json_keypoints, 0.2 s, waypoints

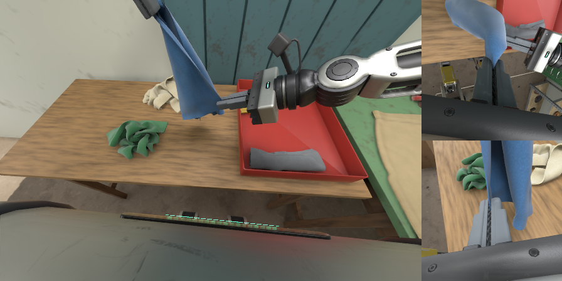R 368 -1 1028, 20 86 -47, 98 -19 7, 2. L 389 128 1197, 4 -43 -90, -15 -90 42, 3. Base. Head 5 58. Camera 109 6 1269, 53 5 -85, 9 -100 0
{"right": {"points": [343.8, -104.6, 1084.1, 357.2, 0.7, 1027.0, 378.7, -3.5, 1028.7]}, "left": {"points": [384.4, 178.9, 1304.9, 387.2, 117.4, 1201.2, 390.6, 137.6, 1191.8]}, "base": [0.0, 0.0, 0.000], "head": [0.088, 1.011]}

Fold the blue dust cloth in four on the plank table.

{"right": {"points": [355.2, -116.4, 1140.6, 361.1, -28.2, 1058.6, 384.2, -30.8, 1060.8]}, "left": {"points": [378.9, 208.5, 1278.9, 380.4, 142.0, 1178.5, 387.9, 158.4, 1169.8]}, "base": [0.0, 0.0, 0.001]}
